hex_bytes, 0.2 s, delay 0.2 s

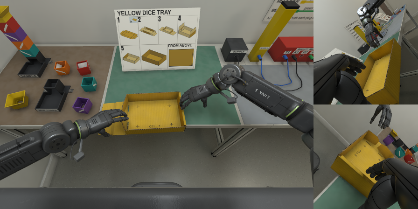R 158 542 337, 0 100 0, -100 0 -6, 81, tips 13 -11 103, 18 89 104, 3 89 105, -11 90 102, -23 87 86. L -154 527 237, 35 90 26, -73 44 -53, 81, tips 13 10 103, 18 -89 104, 3 -90 106, -11 -90 102, -24 -88 86. Base. Head 0 57. Camera 1424, 0 84 54, 100 0 0

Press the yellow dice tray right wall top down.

7F77FA82F800800800000800800800800800800800800800800800800800800800800800800800800800000800800800800800800800800800800800800800800800800800800800800
